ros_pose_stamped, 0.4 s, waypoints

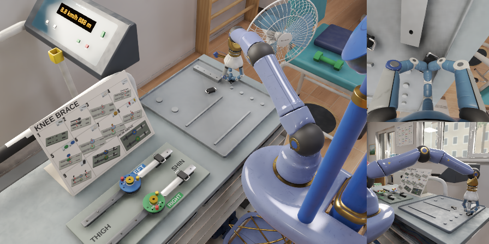R 571 -332 19, 0 1 -100, -27 -96 -1, 3, tips 0 -10 132, 8 4 132, -8 5 132. Base. Camera -133 875 1138, 44 -53 -72, -76 -65 1
pose: {position: {x: 0.5714, y: -0.3317, z: 0.0191}, orientation: {x: -0.991, y: 0.137, z: 0.000, w: 0.003}}
gripper: {position: 0.0033}
thumb: {thumb_x: 0.0000, thumb_y: -0.0100, thumb_z: 0.1321}
index: {index_x: 0.0082, index_y: 0.0045, index_z: 0.1321}
middle: {middle_x: -0.0085, middle_y: 0.0046, middle_z: 0.1321}
base: {forward: 0.0000, left: 0.0000, turn_left: 0.000}

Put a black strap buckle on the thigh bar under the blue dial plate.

pose: {position: {x: 0.5718, y: -0.3289, z: 0.0181}, orientation: {x: -0.991, y: 0.132, z: 0.000, w: 0.003}}
thumb: {thumb_x: 0.0000, thumb_y: -0.0100, thumb_z: 0.1328}
index: {index_x: 0.0085, index_y: 0.0046, index_z: 0.1327}
middle: {middle_x: -0.0086, middle_y: 0.0047, middle_z: 0.1322}
base: {forward: 0.0001, left: 0.0003, turn_left: 0.000}
